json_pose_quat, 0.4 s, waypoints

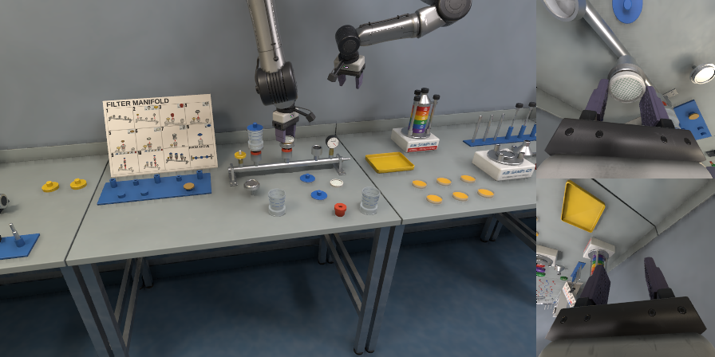R -10 -209 344, 9 -41 -91, 98 21 0, 53. L 108 12 162, 0 0 -100, -10 100 0, 49. Base. Camera -734 921 732, 61 -59 -52, -70 -71 -1
{"right": {"position": [-0.010, -0.209, 0.344], "rotation": [0.168, 0.614, 0.759, -0.136], "gripper": 0.053}, "left": {"position": [0.108, 0.012, 0.162], "rotation": [0.000, -0.048, 0.999, 0.000], "gripper": 0.049}, "base": [0.000, 0.000, 0.000]}

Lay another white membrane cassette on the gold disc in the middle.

{"left": {"position": [0.109, 0.012, 0.158], "gripper": 0.044}}
